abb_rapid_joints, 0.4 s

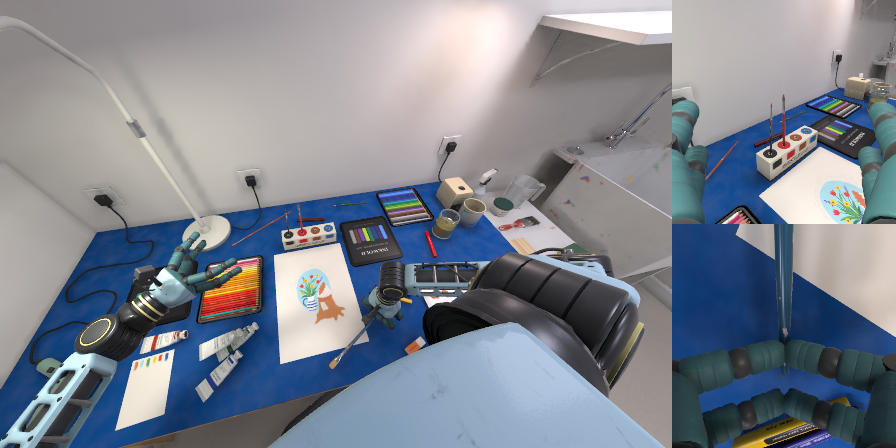R joints -24 62 -25 122 36 -67 34, 246 -297 15, 0 0 -100, 98 17 0, 0, tips 19 -6 108, 19 7 108, -19 6 108, -19 -6 108. L joints 26 40 -46 94 142 -31 -8, 521 24 275, 38 -93 0, -93 -38 0, 112, tips 19 66 131, 19 -66 131, -19 -66 131, -19 66 131. Torso joints 763. Base. Head -34 49. Camera 117 -45 720, 54 -37 -75, -56 -83 0
T_ROB_R: MoveAbsJ [-24.3,61.9,-25.4,121.9,36.3,-67.5,33.7], vmax, fine, tool0;
T_ROB_R: g_MoveTo 0.0;
T_ROB_R: Set_thumb [18.6,-6.1,108.5];
T_ROB_R: Set_index [18.6,7.0,108.5];
T_ROB_R: Set_middle [-18.6,6.2,108.4];
T_ROB_R: Set_ring [-18.6,-6.0,108.4];
T_ROB_L: MoveAbsJ [25.5,39.7,-46.4,94.2,141.7,-31.0,-7.6], vmax, fine, tool0;
T_ROB_L: g_MoveTo 111.7;
T_ROB_L: Set_thumb [18.6,66.0,131.1];
T_ROB_L: Set_index [18.6,-66.1,131.0];
T_ROB_L: Set_middle [-18.6,-66.1,131.1];
T_ROB_L: Set_ring [-18.6,66.1,131.1];
Set_torso [762.6];
Set_base [0.0,0.0,0.0];
Set_head [-34.3,48.8];

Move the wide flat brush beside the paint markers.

T_ROB_R: MoveAbsJ [-26.0,65.7,-22.8,120.6,40.1,-64.5,32.0], vmax, fine, tool0;
T_ROB_R: Set_thumb [18.6,-4.6,107.2];
T_ROB_R: Set_index [18.6,3.8,106.2];
T_ROB_R: Set_middle [-18.6,2.7,106.1];
T_ROB_R: Set_ring [-18.6,-2.5,106.1];
Set_base [0.1,0.0,0.0];
